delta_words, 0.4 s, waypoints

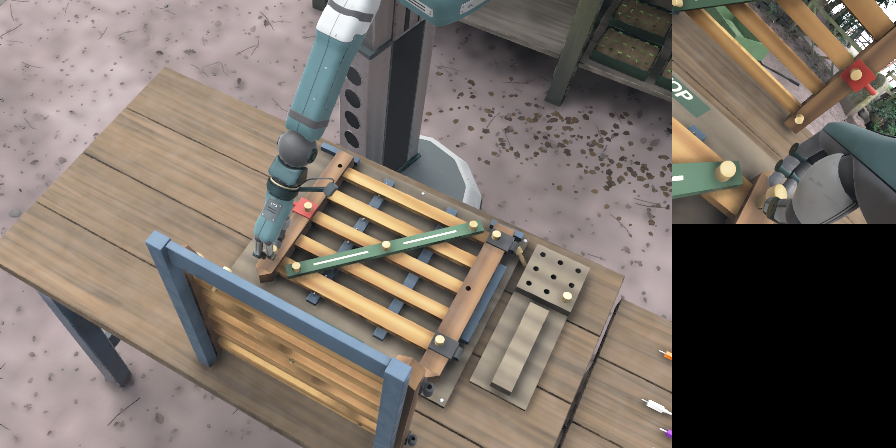R -135 1310 755, -3 100 -1, -54 -3 -84, 10, tips 15 35 123, 24 59 125, 6 60 125. Base. Camera 1397, 0 85 53, 100 0 0

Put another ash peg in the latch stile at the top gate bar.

R down 5 away 1 tipaway 0 close 10t500507498i499495498m500496498 B500500500
